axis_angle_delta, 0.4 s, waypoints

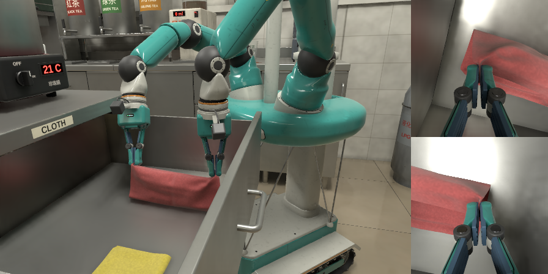R 632 150 712, 16 34 -93, 83 -55 -6, 1. L 490 308 714, 0 0 -100, 89 -45 0, 2. Camera 781 811 990, -45 -83 -32, -88 48 -3

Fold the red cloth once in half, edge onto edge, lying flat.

right position: -2.3 -1.7 -3.7; rotation: -0.78 0.62 0.04 6.9; gripper: 0.0
left position: -1.9 -1.8 -4.0; rotation: 0.00 -0.02 -1.00 16.0; gripper: 0.0
